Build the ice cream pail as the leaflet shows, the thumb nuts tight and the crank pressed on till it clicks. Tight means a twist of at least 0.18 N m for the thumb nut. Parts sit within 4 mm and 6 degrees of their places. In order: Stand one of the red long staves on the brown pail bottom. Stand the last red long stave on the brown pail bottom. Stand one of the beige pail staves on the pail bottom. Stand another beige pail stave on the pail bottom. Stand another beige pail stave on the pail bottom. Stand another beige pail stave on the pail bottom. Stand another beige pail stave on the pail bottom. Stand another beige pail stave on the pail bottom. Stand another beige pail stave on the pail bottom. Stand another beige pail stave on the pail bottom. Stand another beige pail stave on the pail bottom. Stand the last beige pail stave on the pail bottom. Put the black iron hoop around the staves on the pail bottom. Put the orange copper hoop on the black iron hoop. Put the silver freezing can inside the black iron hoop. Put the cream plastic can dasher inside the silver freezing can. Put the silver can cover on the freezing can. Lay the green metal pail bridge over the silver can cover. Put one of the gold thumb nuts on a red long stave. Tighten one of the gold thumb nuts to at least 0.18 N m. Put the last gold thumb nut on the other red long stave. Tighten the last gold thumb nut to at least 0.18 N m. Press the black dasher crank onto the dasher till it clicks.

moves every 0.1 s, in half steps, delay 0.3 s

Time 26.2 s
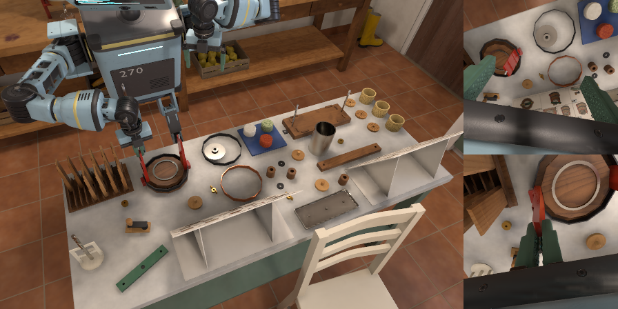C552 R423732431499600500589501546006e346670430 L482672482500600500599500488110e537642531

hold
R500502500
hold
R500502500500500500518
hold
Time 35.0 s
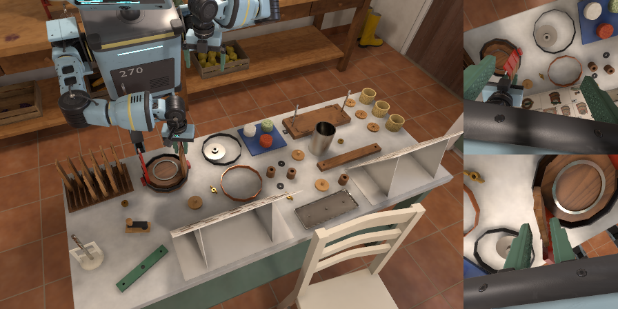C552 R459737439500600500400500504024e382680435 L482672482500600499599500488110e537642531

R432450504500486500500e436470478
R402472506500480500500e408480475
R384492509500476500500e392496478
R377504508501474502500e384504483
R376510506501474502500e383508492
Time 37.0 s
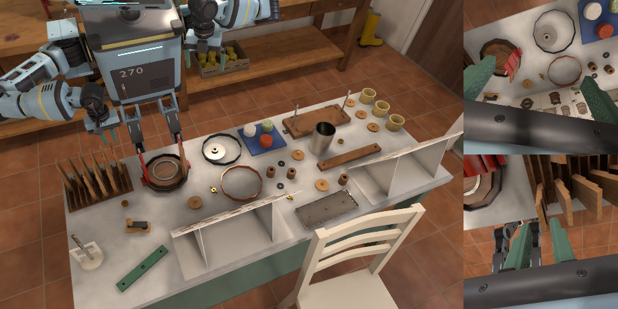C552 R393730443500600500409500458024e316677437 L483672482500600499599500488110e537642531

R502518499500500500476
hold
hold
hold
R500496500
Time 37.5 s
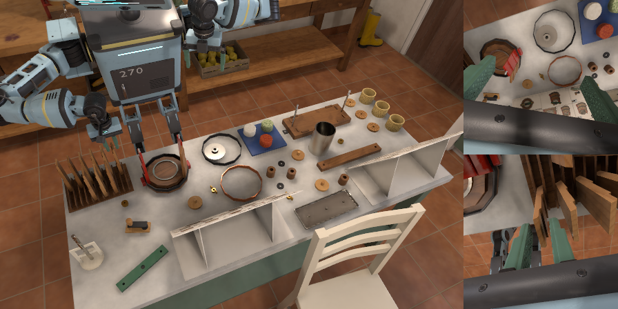C552 R393739443500600500409500458016e316682437 L482672482500600499599500488110e537642531

R500472500
R501444502500502500500
R510420502498512501500e511458495
R523414507500528500500e526452491
R546440515500556500500e551462482
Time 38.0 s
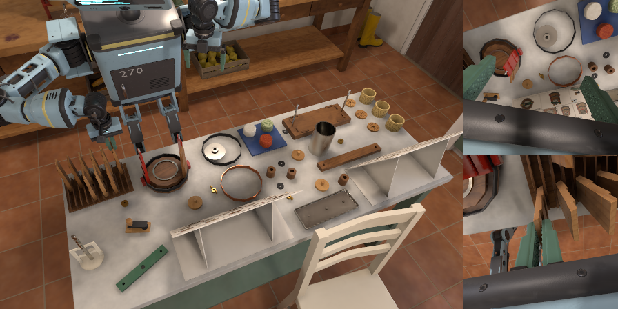C552 R393737443500600501409500458006e316681437 L482672482500600500599500488110e537642531

R567476523500580500500e574480474
R579494526500590500500e587486475
R583500525500594500500e591490480
R583498525500596500500e592486486
R580498528500598500500e588484492
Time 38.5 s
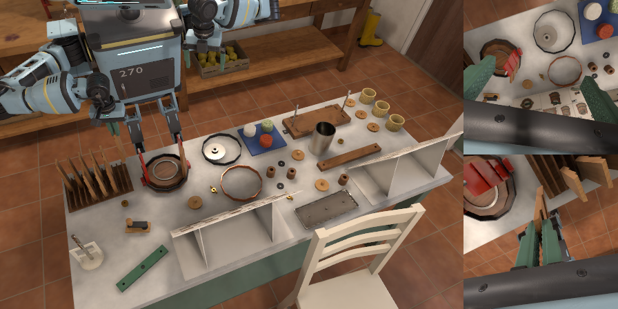C552 R402720446500600500400500496006e327671433 L482672482500600500599500488110e537642531

R579498526499598498500e584484498
R579502526499596498500e584488502
R577504525500596500500e584490507
R577500525500598500500e579484511
R579496526499598498500
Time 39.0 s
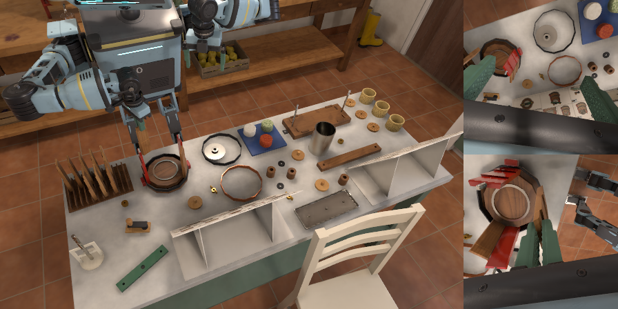C552 R424720453500600499434500575006e351668430 L482672482500600499599500488110e537642531

R583496529499596498500
R576504528499590498500
R562514523500580500500
R528524499502550499500
R491532475e483512492
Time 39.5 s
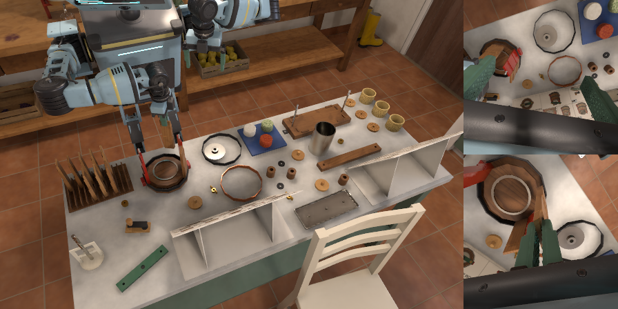C552 R446720460499600500518501598006e374664433 L482672482500600500599500488110e537642531

R477538473499502498500
R485538485
R496528495
R500510500500500500500
hold
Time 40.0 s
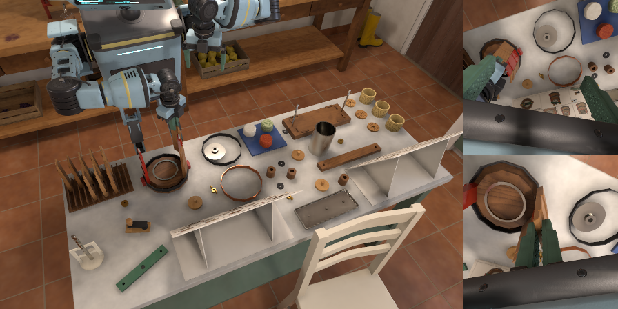C552 R451727459500600500554500584006e379667435 L482672482500600499599500488110e537642531

hold
R500504491
R501510482
R498514486
R498514495
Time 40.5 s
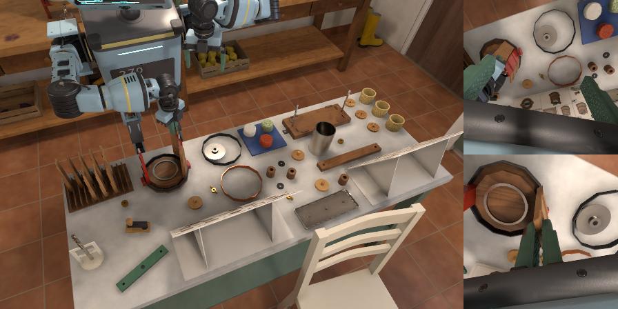C552 R451730459500600500554500584006e378669434 L482672482500600499599500488110e537642531

R498518501
R498522501
R499522498
R501518497
R501512497
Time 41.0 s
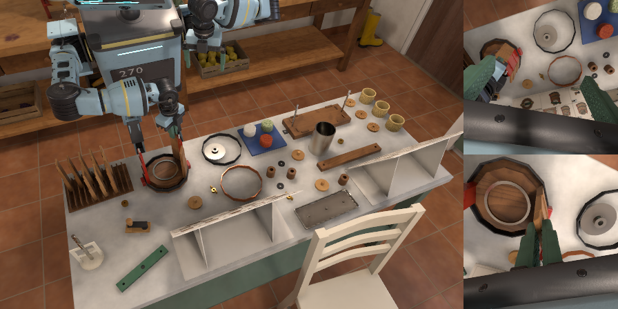C552 R450734456500600500554500584006e377671434 L482672482500600499599500488110e537642531

hold
hold
hold
R500500500500500500518
hold
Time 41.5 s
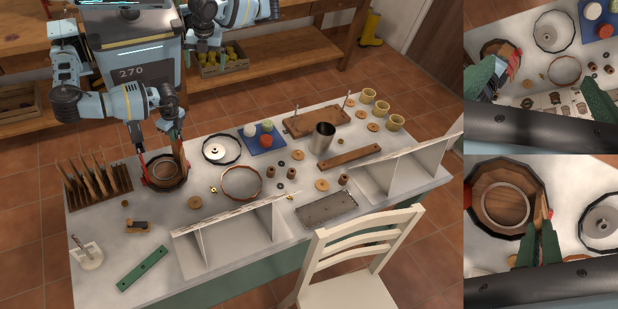C552 R450738456500600500554500584006e377673434 L482672482500600499599500488110e537642531

hold
hold
R497486499
R493460494500502500500
R471448480500510500500e466466493
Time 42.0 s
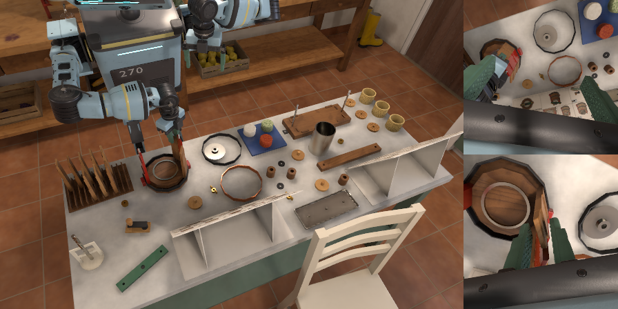C552 R450738456500600500554500584024e377673433 L482672482500600500599500488110e537642531

R437458462500518500500e430468485
R414470448500524500500
R405478443500526500500
R404480440500526500500
R399484439501528502500
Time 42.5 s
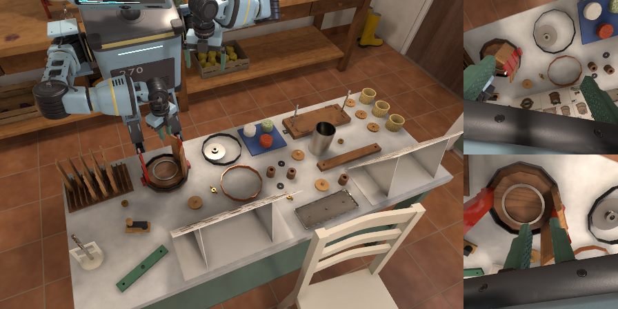C552 R441728450500600500561500579024e369668432 L483672482500600499599500488110e537642531

R397492438501528502500e392496508
R397500440500528500500e395496515
R400508441500528500500
R405518443501526502500
R420522452501522502500
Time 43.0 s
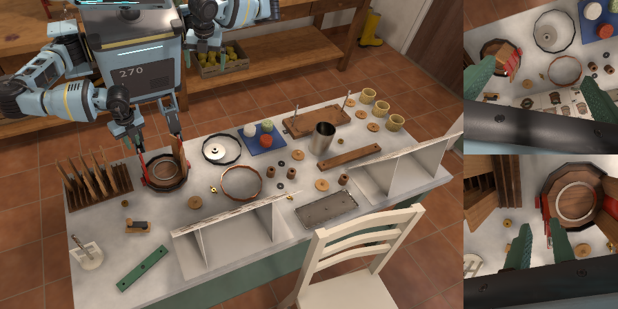C552 R414725434500600500579500561024e340666431 L483672482500600499599500488110e537642531

R442516462498518501500
R464510479498510501500
R485504491501504502500
hold
hold
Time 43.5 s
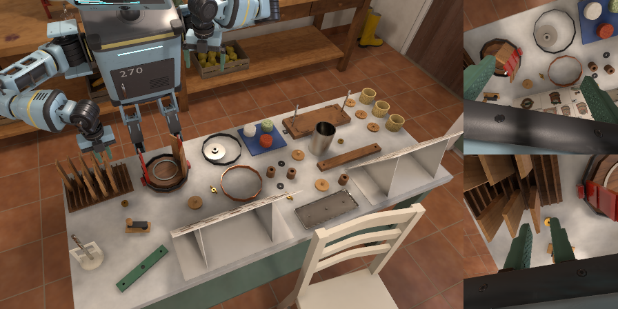C552 R393728422500600500590500543024e318670436 L482672482500600499599500488110e537642531

hold
hold
R499516498
R500530496
R500538496
R500536500499500498500e500508500
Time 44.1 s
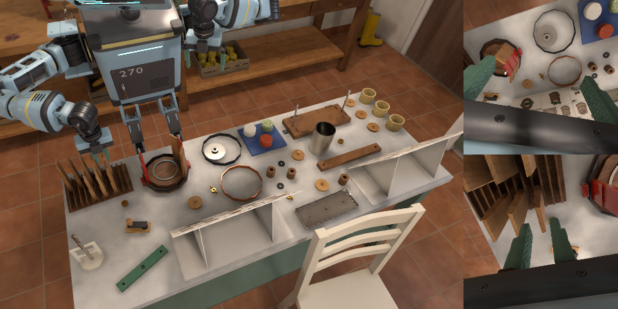C552 R392729421500600500591500542024e317670437 L482672482500600499599500488110e537642531

R498530501
R500520500500500500476
R500512500500500500500
hold
R500500500
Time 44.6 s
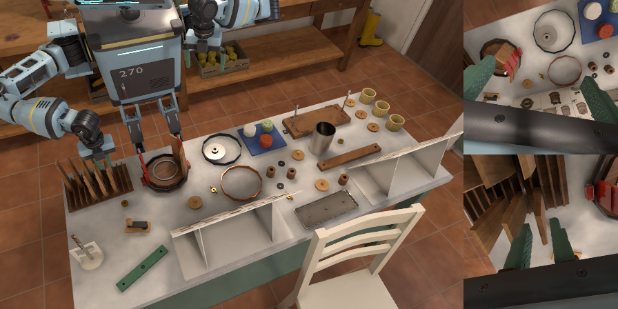C552 R392737421500600500591500542024e317673436 L482672482500600499599500488110e537642531

R500496500
R501476497
R505450496500498500500
R511426500500490500500
R522418506500476500500
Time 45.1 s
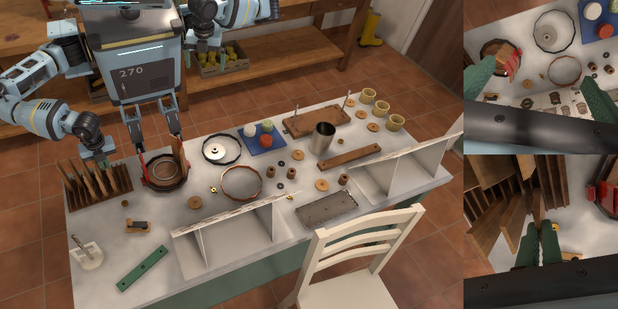C552 R392739421500600500591500542006e318674436 L482672482500600500599500488110e537642531

R550438504500448500500e548468485
R578470503500422500500e573480477
R593492503500410500500e587494475
R595498502498408501500e591498480
R590500502498406501500
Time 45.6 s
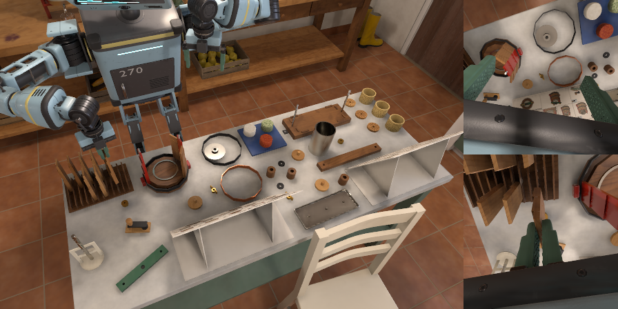C552 R398722421500600500580500560006e322667435 L482672482500600499599500488110e537642531

R589500503499406498500
R589502504499408498500
R592500506499408498500e588502501
R591498508500406500500e590500506
R589500509500406500500e590504511
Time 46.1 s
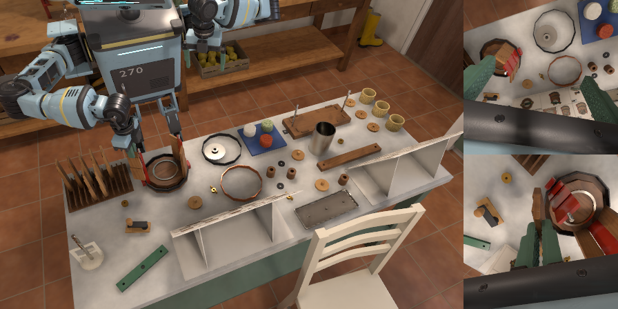C552 R422721421500600500506500600006e346667430 L482672482500600500599500488110e537642531

R586508508499412498500e587508514
R578512507499424498500
R558524514499454498500
R539536520499482498500
R522540516
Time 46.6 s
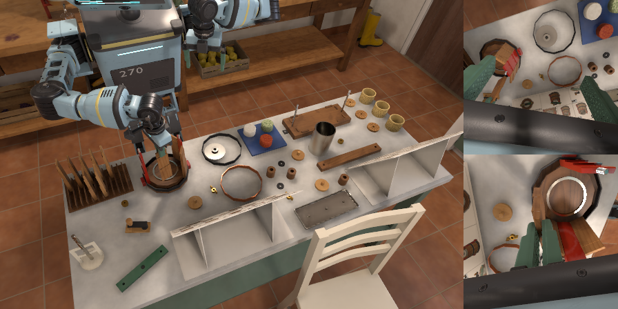C552 R447721423500600500429500570006e370668432 L483672482500600500599500488110e537642531

R511536510
R503522503
R501508502
hold
hold
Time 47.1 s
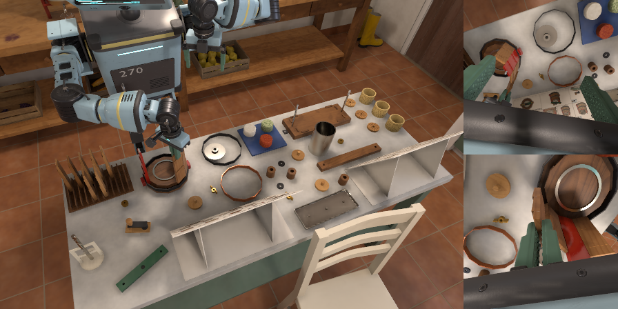C552 R457730427501600500416500554006e380673434 L482672482500600499599500488110e537642531

R497504508
R496508515498502501500
R496512511
R500512504
R500518500
